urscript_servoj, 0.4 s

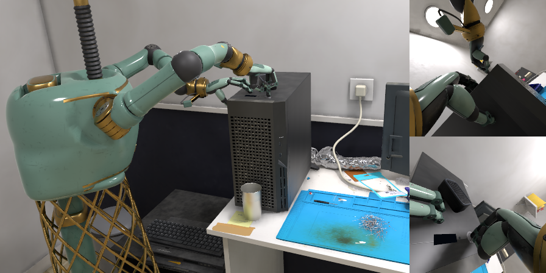R joints 127 26 63 90 -104 -56 69, 526 -94 1126, 24 1 -97, 97 3 24, 0, tips 17 37 68, 14 40 105, 5 37 63. L joints 107 33 63 121 -7 54 -66, 474 -7 1093, 65 -38 -66, -57 33 -75, 64, tips 13 -2 105, 17 -79 105, 4 -79 105. Torso joints 727. Camera 8 -1254 1520, 24 89 -38, 95 -30 -9
servoj([2.2239, 0.4617, 1.0959, 1.5676, -1.8151, -0.9778, 1.2060]) # right
rq_move(255) # right
set_thumb([0.017, 0.037, 0.068]) # right
set_index([0.014, 0.040, 0.105]) # right
set_middle([0.005, 0.037, 0.063]) # right
servoj([1.8707, 0.5845, 1.1066, 2.1173, -0.1145, 0.9486, -1.1587]) # left
rq_move(54) # left
set_thumb([0.013, -0.002, 0.105]) # left
set_index([0.017, -0.079, 0.105]) # left
set_middle([0.004, -0.079, 0.105]) # left
set_torso([0.727])

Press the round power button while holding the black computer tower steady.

servoj([2.2310, 0.4552, 1.1403, 1.5165, -1.7673, -1.0151, 1.1351]) # right
set_thumb([0.018, 0.037, 0.068]) # right
set_index([0.015, 0.040, 0.105]) # right
set_middle([0.005, 0.036, 0.063]) # right
servoj([1.8656, 0.5791, 1.1033, 2.1035, -0.1100, 0.9384, -1.1577]) # left
rq_move(103) # left
set_thumb([0.014, -0.007, 0.105]) # left
set_index([0.017, -0.074, 0.105]) # left
set_middle([0.004, -0.075, 0.105]) # left
